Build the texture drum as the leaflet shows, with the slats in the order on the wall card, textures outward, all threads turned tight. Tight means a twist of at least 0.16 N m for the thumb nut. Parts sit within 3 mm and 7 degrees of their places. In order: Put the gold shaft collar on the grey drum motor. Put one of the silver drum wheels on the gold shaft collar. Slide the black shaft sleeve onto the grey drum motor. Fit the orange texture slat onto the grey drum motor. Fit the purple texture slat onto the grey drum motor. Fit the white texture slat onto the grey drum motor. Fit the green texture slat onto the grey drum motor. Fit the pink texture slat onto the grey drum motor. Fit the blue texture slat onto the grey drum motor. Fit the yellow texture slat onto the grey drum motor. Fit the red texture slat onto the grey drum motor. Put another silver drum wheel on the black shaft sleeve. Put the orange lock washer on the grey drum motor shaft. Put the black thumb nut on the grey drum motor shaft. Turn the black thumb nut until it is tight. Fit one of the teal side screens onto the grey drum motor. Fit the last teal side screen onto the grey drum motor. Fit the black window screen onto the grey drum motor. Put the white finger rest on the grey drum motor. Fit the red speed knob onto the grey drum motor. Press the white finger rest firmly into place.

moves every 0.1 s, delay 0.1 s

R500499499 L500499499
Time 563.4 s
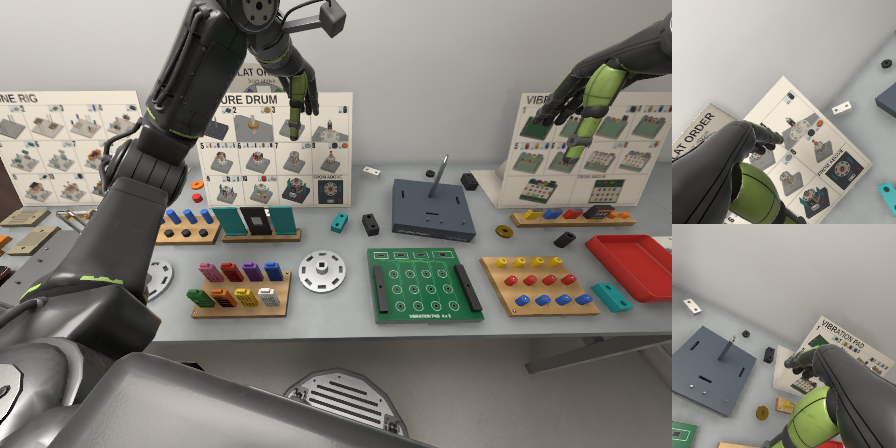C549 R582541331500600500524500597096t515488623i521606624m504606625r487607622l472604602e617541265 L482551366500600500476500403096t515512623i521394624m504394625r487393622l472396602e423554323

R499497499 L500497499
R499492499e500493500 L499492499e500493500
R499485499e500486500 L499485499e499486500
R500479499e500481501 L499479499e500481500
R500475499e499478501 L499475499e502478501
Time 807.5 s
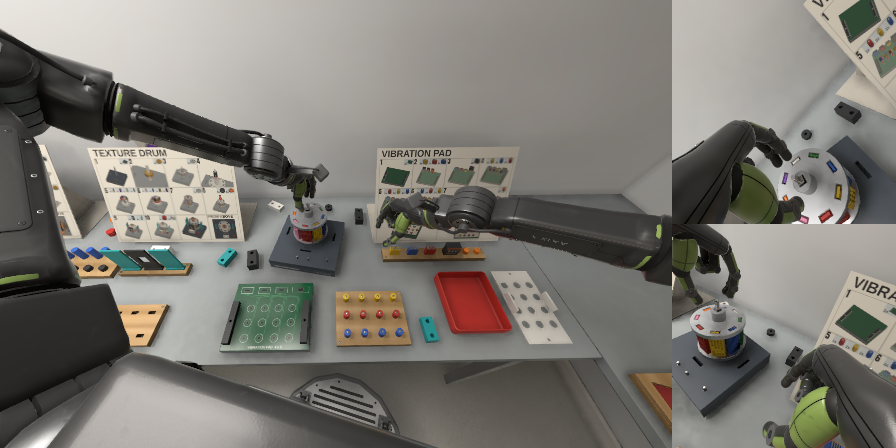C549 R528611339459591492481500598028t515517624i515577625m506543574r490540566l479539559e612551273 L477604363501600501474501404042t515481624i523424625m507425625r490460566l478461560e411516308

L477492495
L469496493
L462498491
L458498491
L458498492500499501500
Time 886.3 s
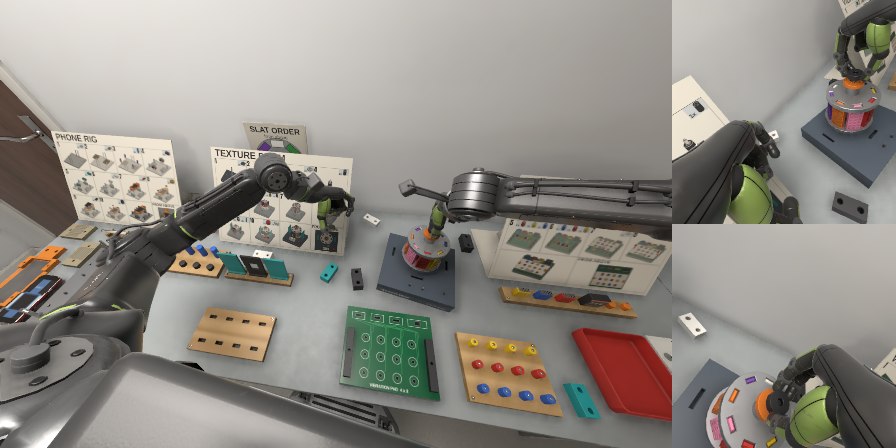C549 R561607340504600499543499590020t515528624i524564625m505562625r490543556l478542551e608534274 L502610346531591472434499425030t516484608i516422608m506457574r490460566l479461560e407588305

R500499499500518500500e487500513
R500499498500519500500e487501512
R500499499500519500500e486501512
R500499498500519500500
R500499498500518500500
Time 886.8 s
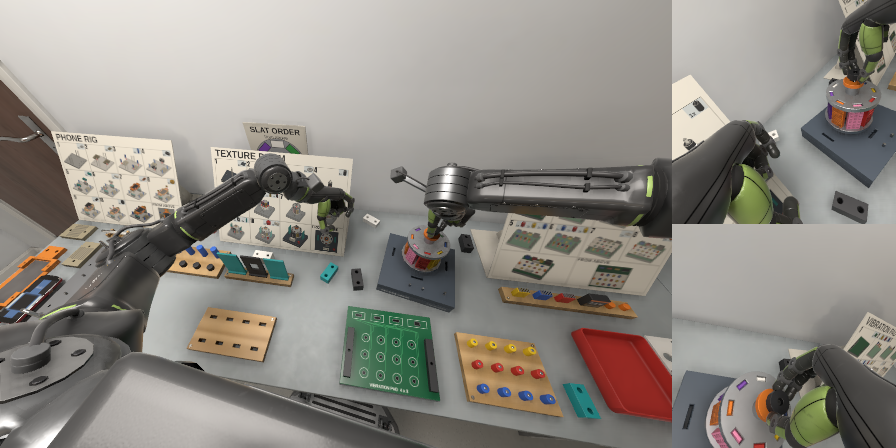C549 R561607340504600498571499570020t516528624i524564625m505562625r490543556l478542551e601534280 L502610346531591472434499425030t516484608i516422608m506457574r490460566l479461560e407588305

R500499498500518500500
R500499498499519500500
R500499498499519500500
R501499498500518500500
R501499498500518500500e487502508
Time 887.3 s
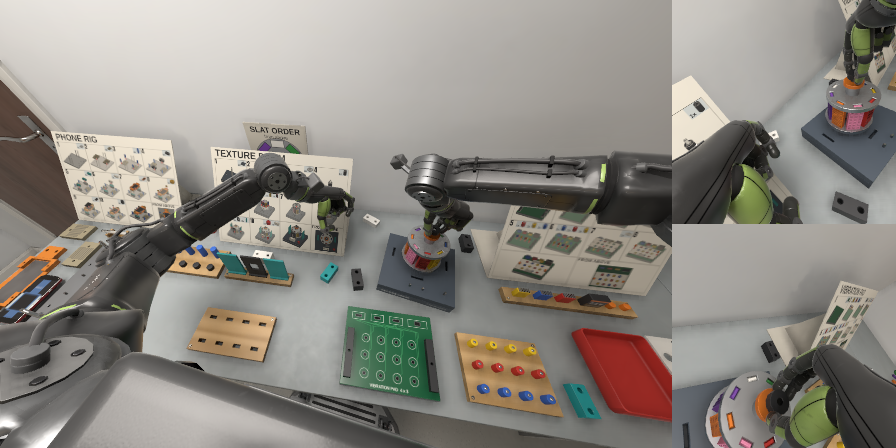C549 R560607340503600497591499541020t516528624i524564625m505562625r490543556l478542551e595536285 L502610346531591472434499425030t516484608i516422608m506457574r490460566l479461560e407588305

R500499499500519500500e486502509
R500499499500519500500e487504508
R501500499500518500500t501519494i498488496m501492497e486499507
R501499499500518500500e485496507
R501499499500519500500e487500507
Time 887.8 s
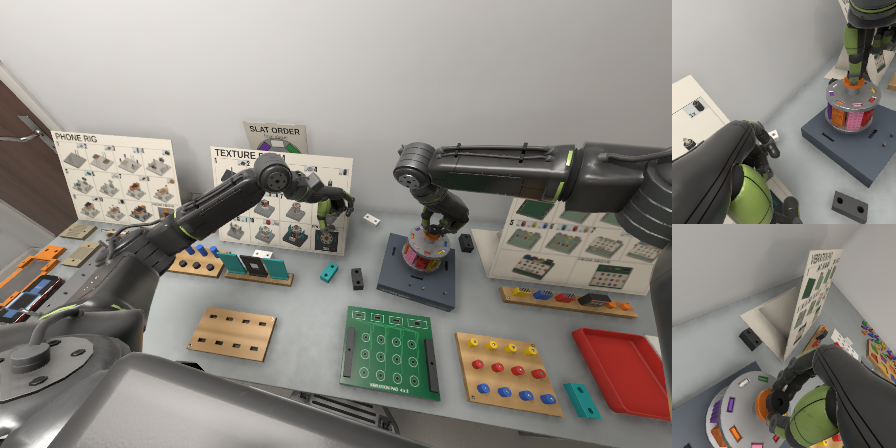C549 R560607340501600496600499506020t516528624i524564625m506562625r490543556l478542551e588536290 L502610346531591472434499425030t516484608i516422608m506457574r490460566l479461560e407588305

R500499499500519500500
R500499499500518500500
R500499499500518500500
R501499499500519500500
R501499499500519500500e487499505
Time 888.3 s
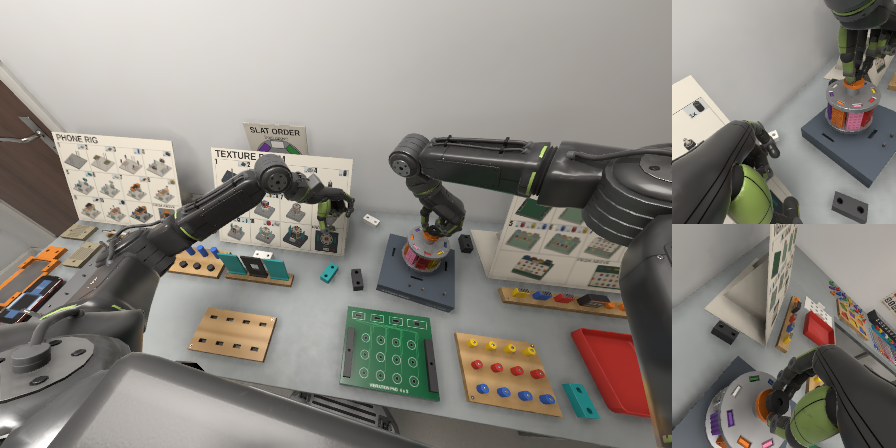C549 R560608340500600495596499471020t515528624i524564625m507563625r490543556l478542551e582539293 L502611346531591472434499425030t516484608i516422608m506457574r490460566l479461560e407588305

R501499500500518500500e487497504
R500499500501517500500e490502504
R500499499501515500500e493505503
R501499500500512500500e493504503
R501499500500509500500e494501502
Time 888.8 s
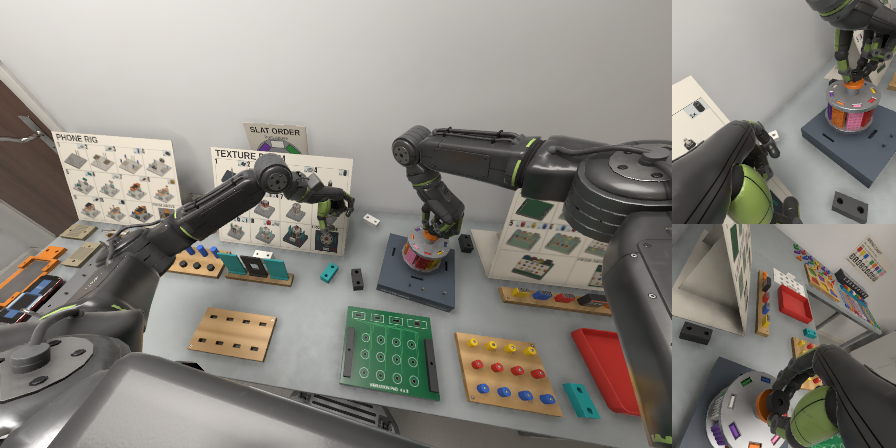C549 R560607340499600496582498442020t514528624i524564625m507563625r490543556l478542551e578539295 L502610346531591472434499425030t516484608i516422608m506457574r490460566l479461560e407588305

hold
Rt505519494m499490496
hold
hold
Rt503514497i498492498m500493498
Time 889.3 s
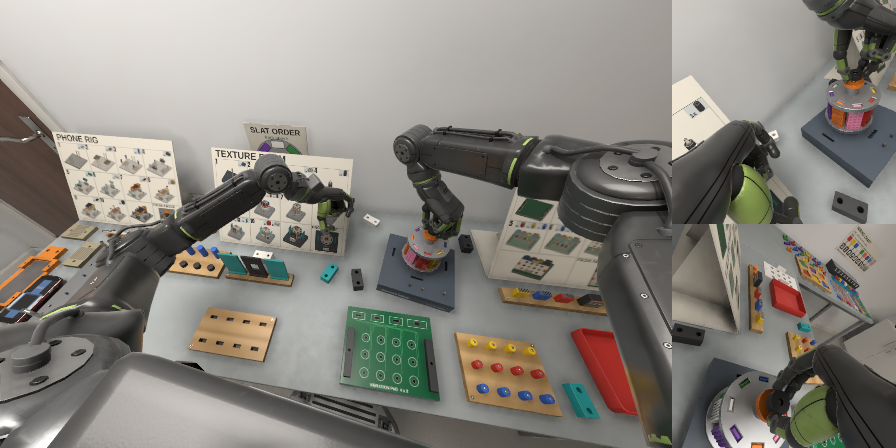C549 R560608340499600496578498438020t515528624i524564625m506563625r490543556l478542551e576540295 L502611346531591472434499425030t516484608i516422608m506457574r490460566l479461560e407588305

Rt500504499i499498499m500498499
Rt499499500i500501500m500501500
Rt500497500i500503500m500503500
Rt500495500i500505500m500506500
Rt501487500i500513500m500515500r500499502l500499501
Rt500491500i500511500r500498506l501498505
Ri500506500m500507500r500498504l500498504
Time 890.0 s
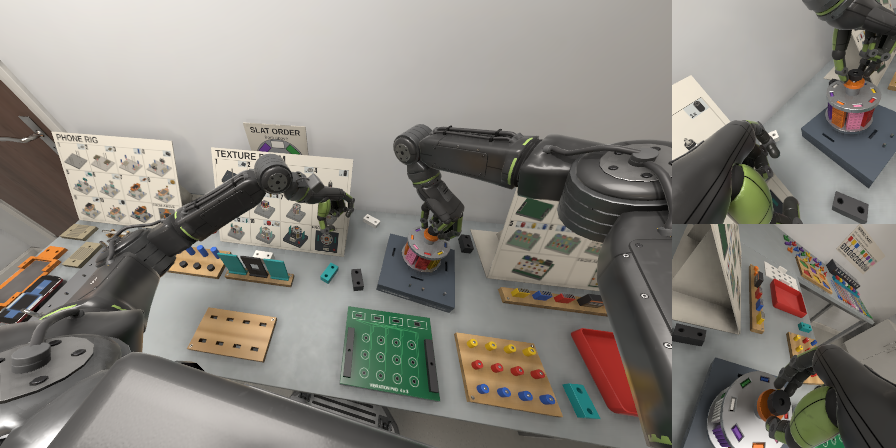C549 R560608340499600496578498438035t515521624i524572626m506571626r490543556l478542551e576540295 L502611346532591472434499425030t516484608i516422608m506457574r490460566l479461560e407588304

Rt500499500r500498506l501498506
Rr500499505
R500499499500499500500l501500504
R500499499500493500500r500500502l500500502
R501499498500485500500r500500501
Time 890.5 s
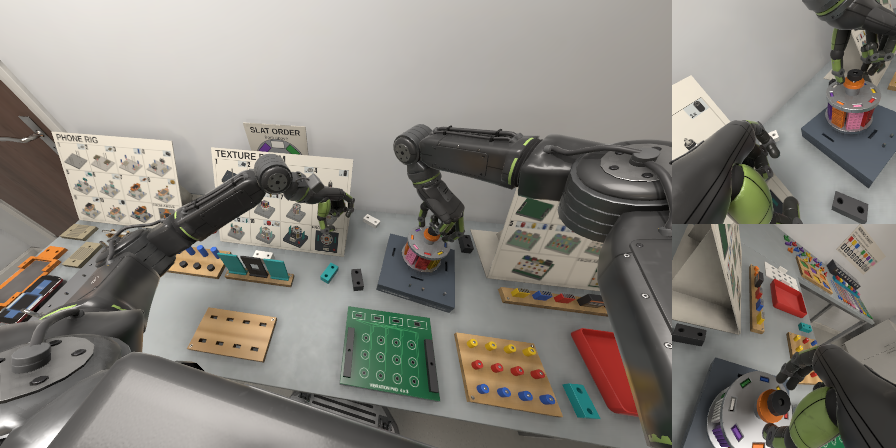C549 R560608340499600496579498438047t515516624i524578626m506578626r490540565l479539558e576540295 L502611346532591472434499425030t516484608i516422608m506457574r490460566l479461560e407588304

R501499497500478501500
R501499497500473501500
R501499498500469500500
R500499498500466500500e511486492
R500499498500465500500e513485490
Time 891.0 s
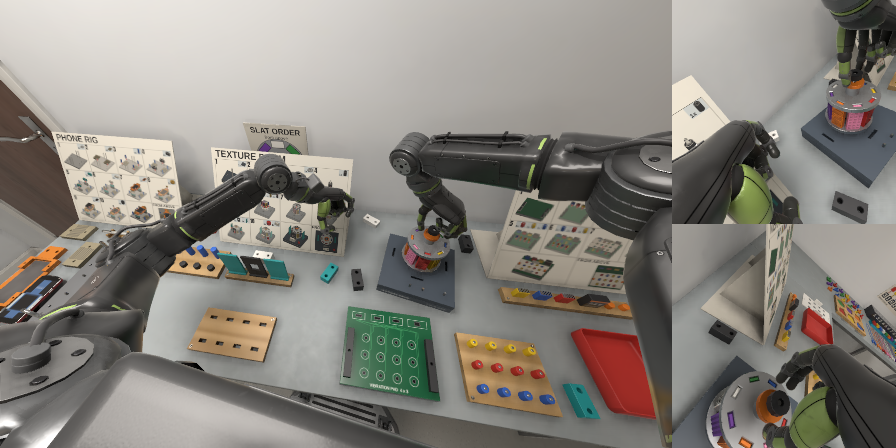C549 R560608340500600495597499478047t515516624i524578626m506578626r490540566l479539559e581535292 L502611346532591472434499425030t516484608i516422608m506457574r490460566l479461560e407588305

R501499498500464500500e517488489
R501499499500464500500e520491488
R501499499501465500500e521492486
R501500498501465500500e522493484
R500499499500465501500e523495483
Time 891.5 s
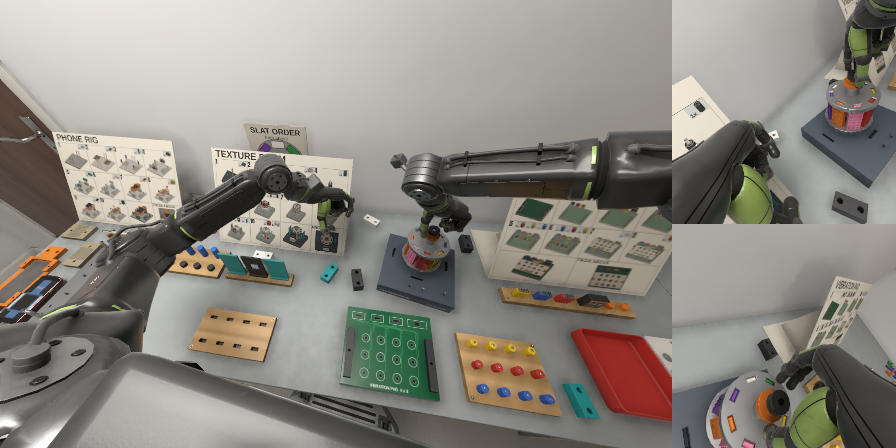C549 R560608340503600497590498544047t515516624i524578626m506578626r490540566l479539559e591529286 L502611346532591472434499425030t516484608i516422608m506457574r490460566l479461560e407588305

R500498499500464501500e525497481
R500498499500465500500e525499480
R500499498500465500500e524501480
R500499499500464500500e524502479
R501499499501465501500e523503479
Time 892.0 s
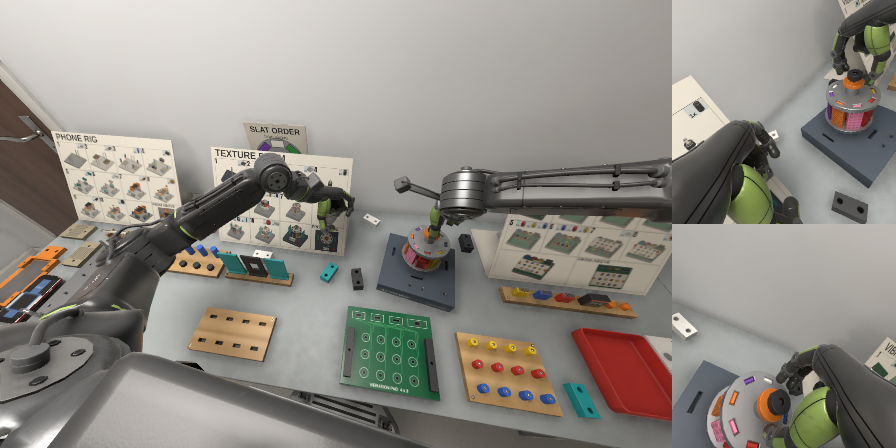C549 R560607340505600499542499591047t515516624i524578626m506578626r490540566l479539559e604526276 L502610346532591472434499425030t516484608i516422608m506457574r490460566l479461560e407588305

R501500499500465501500e524511479
R501499499500465500500e521514481
R501500499500465500500e514508485
R500499499500468501500e507501490
R500499500500472501500
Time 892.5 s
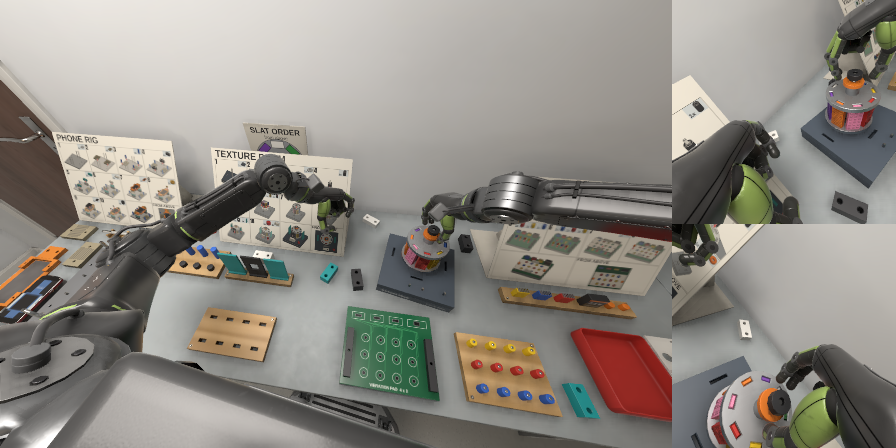C549 R560608340504600502476500597047t515516624i524578626m506578626r490540566l479539559e615531265 L501611346531591472434499425030t516484608i516422608m506457574r490460566l479461560e406588305

R500498500501473500500e505510497
R500499500501473500500e509525498
R500499500500471500500e509535500
R501499499500468500500e504534504
R500499499500466500500
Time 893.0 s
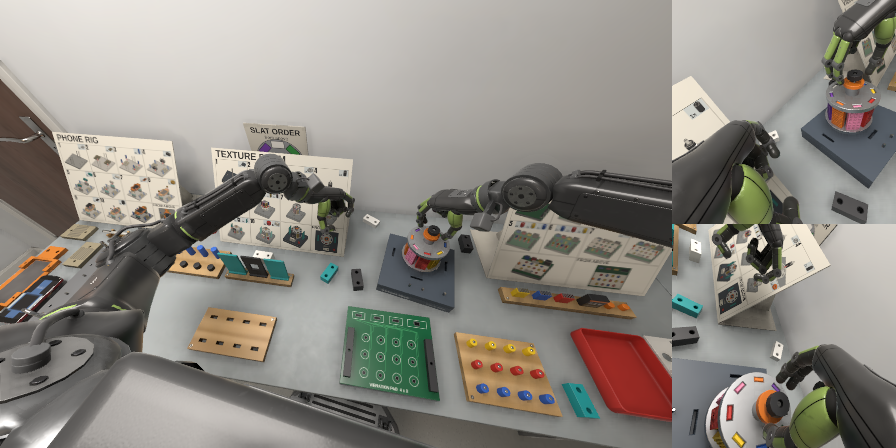C549 R560608341502600503430499572047t515516624i524578626m506578626r490540566l479539559e619540263 L502611346531591472434499425030t516484608i516422608m506457574r490460566l479461560e407588305

R499499499500464500500
R498499498500463500500
R499499498501464500500
R499499499501464500500e480509525
R500500499500467500500e478504525
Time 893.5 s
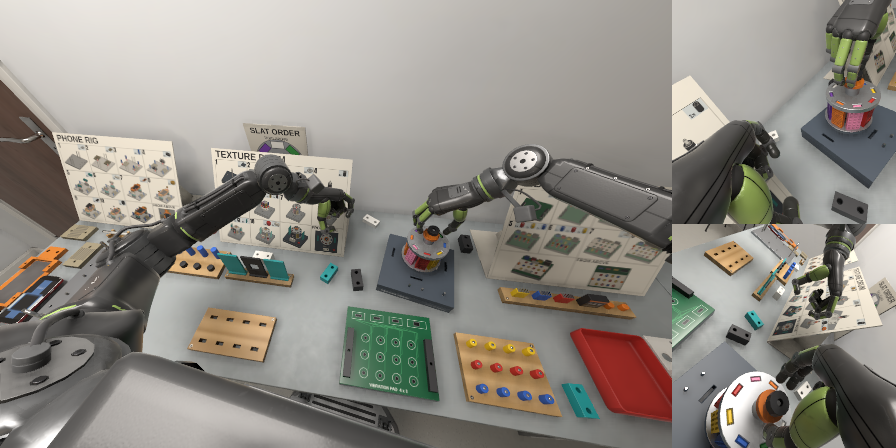C549 R560608340499600504401499513047t515516624i524578626m506578626r490540566l479539559e614551270 L502611346531591472434499425030t516484608i516422608m506457574r490460566l479461560e406588305

R500499499500471500500e477503523
R500499499500476500500
R500499498500481500500
R501500498500489499500
hold
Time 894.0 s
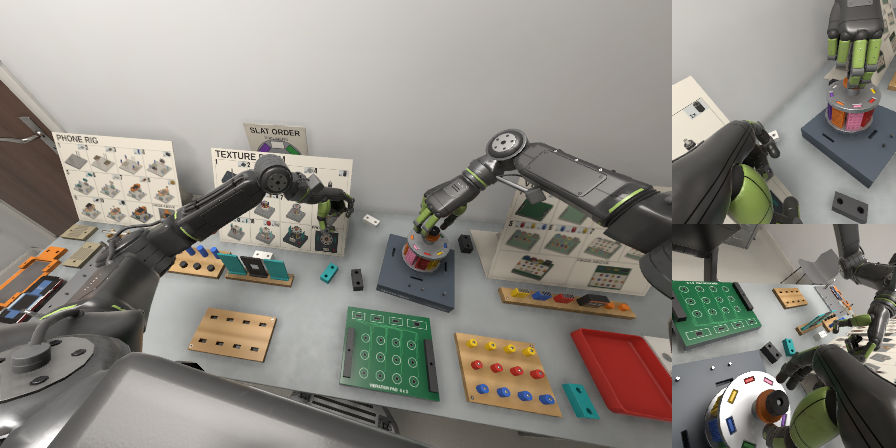C549 R560608340496600503407498463047t515516624i524578626m506578626r490540566l479539559e604553281 L502611346531591472434499425030t516484608i516422608m506457574r490460566l479461560e407588304

hold
Rt500505500i500495500m500495500
hold
Rt500505500i500494500m501494500
Rt500504500i500494500m501494500
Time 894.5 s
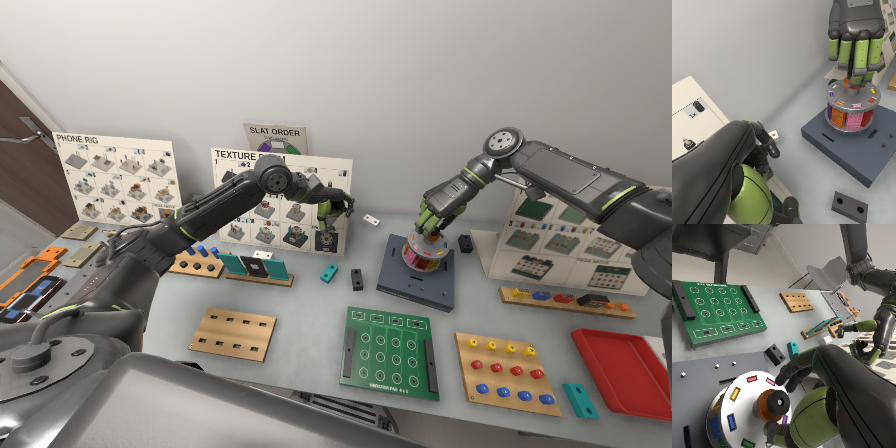C549 R560608340497600503408499460039t515520624i524573626m506574626r490540566l479539559e603553281 L501611346531591472434499425030t516484608i516422608m506457574r490460566l479461560e406588304

Rt500504500i500494500m500494500
Rt500504500i500494500m500494500
Rt500504500i500494500m500494500
Rt500504500i500494500m500494500
Rt500504500i499499500m500494500
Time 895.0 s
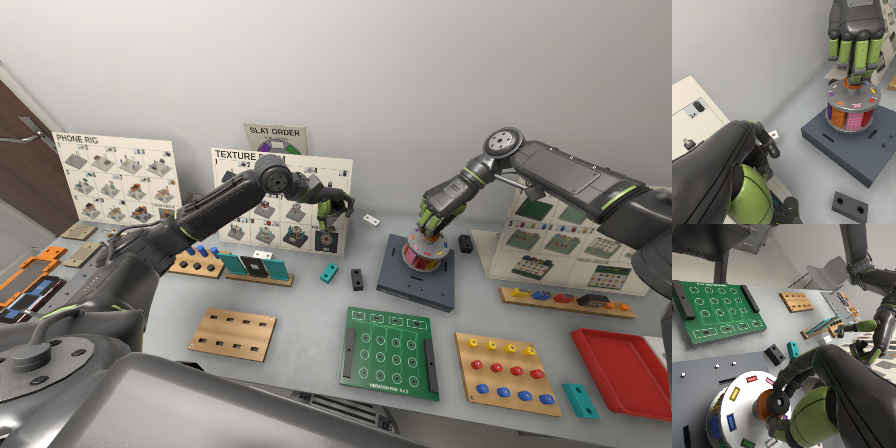C549 R560608340497600503408499460025t515525624i524565626m507565626r490540566l479539559e603553281 L502611346531591472434499425030t516484608i516422608m506457574r490460566l479461560e407588304

Rt500502500i499497499m500498499
Rt501510497i499493497m500495497r500500499l500500499
Rt501515496i499491497m499493496r500500497l501500497
Rt501514496
R501498499500503500500i498491498r500500497l501501497
R501498499500507500500r500500497l501500497
R501499500500511500500t501514496i498490497m500492497l500500498
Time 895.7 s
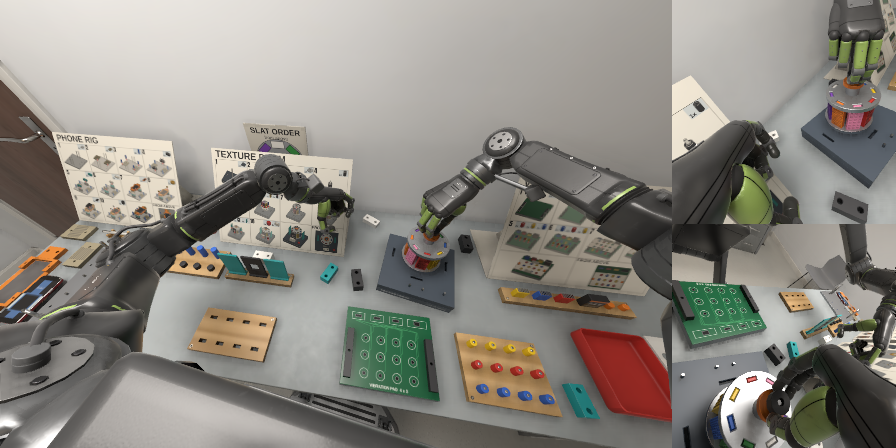C549 R560608340497600503408499462021t515527624i524564625m506563625r490540563l479539556e604553281 L502611346531591472434499425030t516484608i516422608m506457574r490460566l479461560e407588305

R501499500500514500500t502516496i498489497m500491497r500500497l500500498
R500498499501517500500t502518495i498488496m500490496l500500498e513496489
R500499499501518500500t502519494r500501497l500501498
R500499499500519500500
R500498499500519500500t501517495i498490497m500492497l500501499
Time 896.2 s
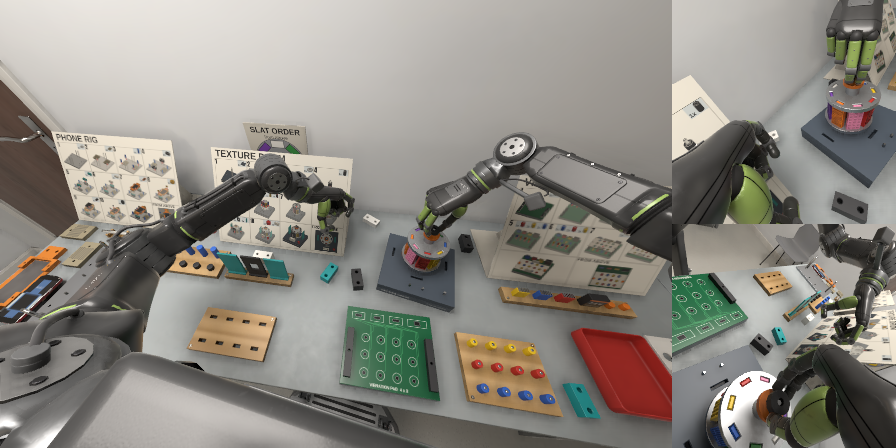C549 R560608340498600504401499488020t515527624i524563626m506562625r490540558l479540553e610552276 L502610346531591472434499425030t516484608i516422608m506457574r490460566l479461560e407588305

R500498499501519500500t501513497i499491498m500494498r500501499l500501499
R500499499501519500500
R500499500500519500500l500501499e508492489
R500499500500519500500m499493497r499501499
R500498499500518500500t502515496
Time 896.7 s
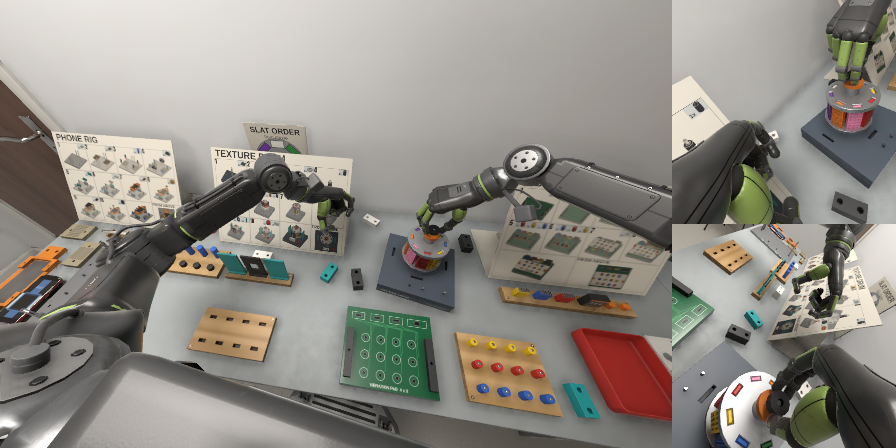C549 R560607341500600504403499524021t514527624i525563626m507562626r490541557l479541551e615549269 L502610346531591472434499425030t516484608i516422608m506457574r490460566l479461560e407588305

R500498499500518500500t502517495i498491497r500501499
R500499499501519500500t502514496i498492497
R500498499501519500500
R500498499500519500500e502486495
R500498499500519500500e500483497
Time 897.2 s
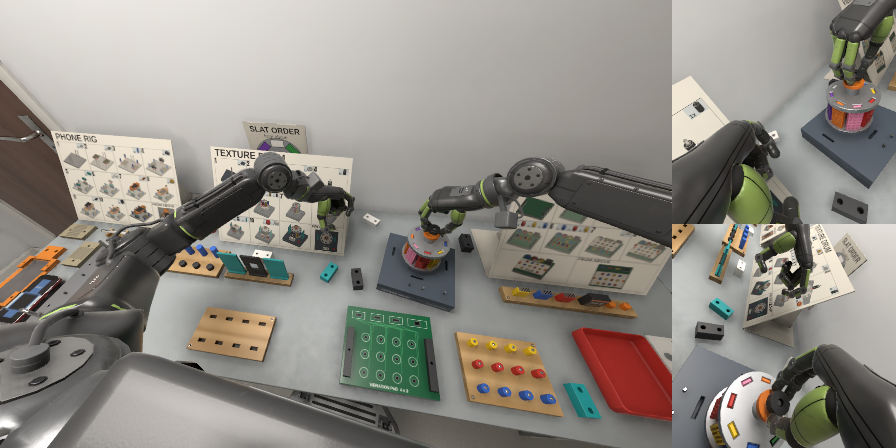C549 R560607341501600504417499556021t514527624i525563626m506562625r490543556l478542551e619544264 L502610346531591472434499425030t516484608i516422608m506457574r490460566l479461560e407588305

R500498499500518500500e499484498
R500498499500519500500e497485499
R500498499500519500500
R499498499500519500500
R499499499500519500500
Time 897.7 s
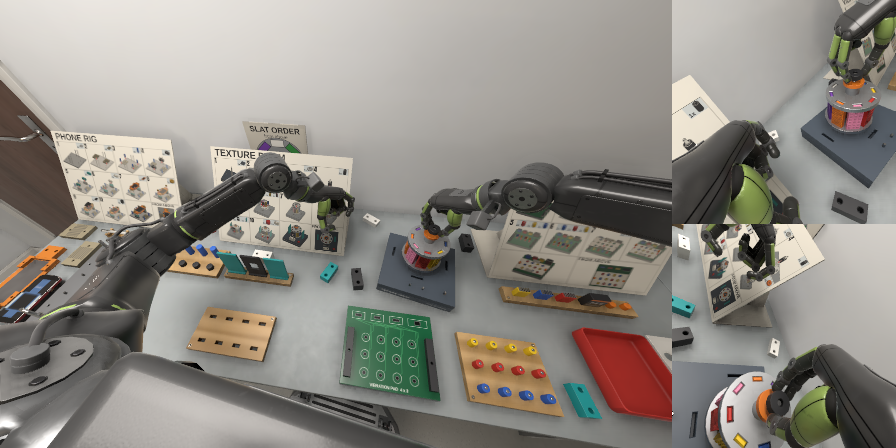C549 R560607341503600503442499581021t515527624i525563625m506562625r490543556l478542551e618535263 L502610346531591472434499425030t516484608i516422608m506457574r490460566l479461560e407588305

R500499499500519500500
R500499498500519500500t503515497m500494498
R500499498500519500500
R500499498500519500500
R500499498500519500500t503514496
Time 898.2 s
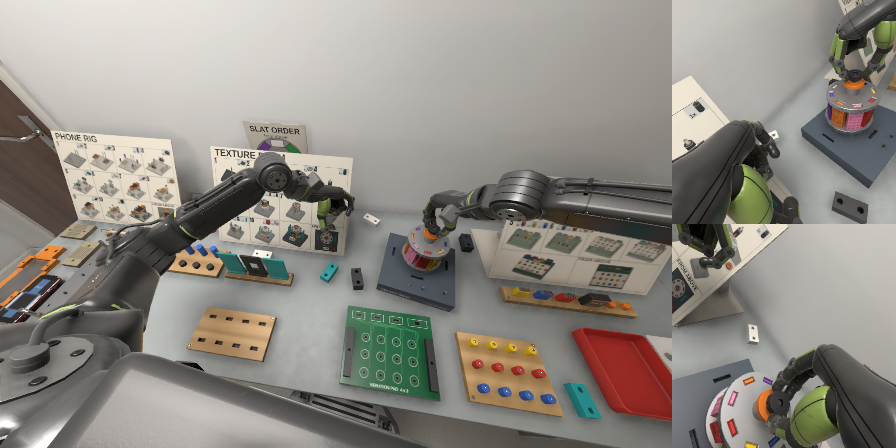C549 R560607340504600502474499597021t514527624i525563625m506562625r490543556l478542551e616533264 L502610346531591472434499425030t516484608i516422608m506457574r490460566l479461560e407588305

R500499499500519500500
R500499499500519500500
R499499499500519500500e490496513
R499499499500519500500
R500499499500519500500t502515496i498491497m500493497
